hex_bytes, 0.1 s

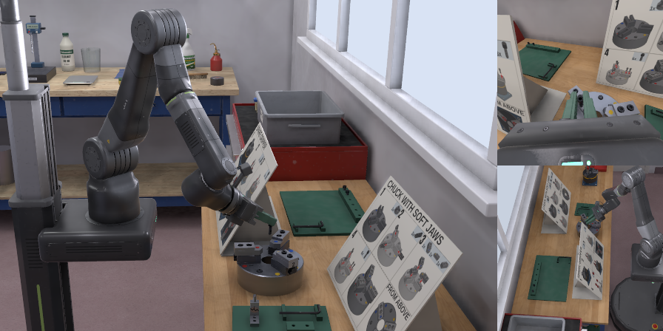R 61 652 1429, 74 55 40, 48 0 -88, 11. Base. Camera 805, 0 33 94, 100 -1 0

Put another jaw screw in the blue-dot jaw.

81E7F8865800800800FF0800800800
